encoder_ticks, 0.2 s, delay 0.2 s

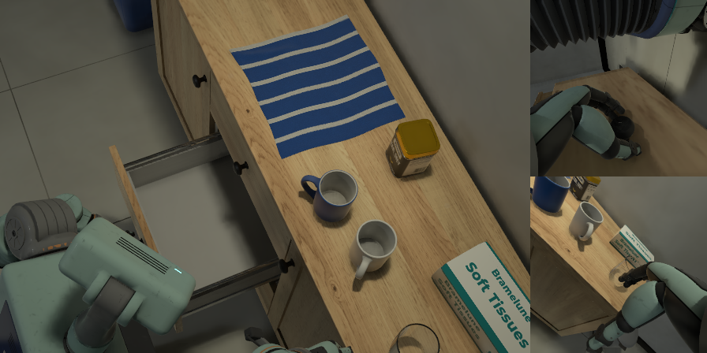R joints 125 83 -68 136 -128 108 -131, 469 -161 951, 0 0 -100, 100 0 0, 81, tips 13 -10 103, 18 89 104, 3 90 105. L joints -16 18 14 86 123 -66 -159, 281 348 422, 77 0 -64, 0 100 0, 45, tips 13 -9 105, 19 -67 105, 4 -66 105. Torso joints 79. Camera 208 -305 2200, 23 36 -90, 91 -40 8
3473,2990,1277,3599,588,3272,557,81,13,-10,103,18,89,104,3,90,105,1861,2258,2209,3028,3442,1297,242,45,13,-9,105,19,-67,105,4,-66,105,79

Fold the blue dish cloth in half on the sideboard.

3473,2991,1277,3600,588,3272,557,81,13,-10,103,18,89,104,3,90,105,1841,2264,2207,3067,3434,1314,279,45,13,-11,104,18,-68,105,3,-69,105,79
